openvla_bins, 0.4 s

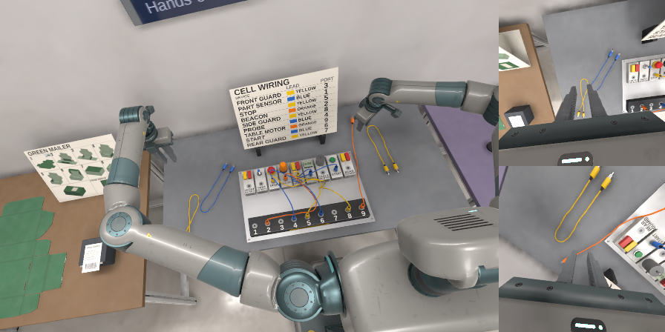R 479 -170 1194, 14 32 94, -75 65 -11, 26. L -305 -26 1075, 15 45 88, 98 -19 -8, 27. Base. Camera 1163, -15 -46 -88

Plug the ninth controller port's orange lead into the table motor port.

129 115 159 203 127 193 52 128 128 128 128 128 128 53 128 128 128
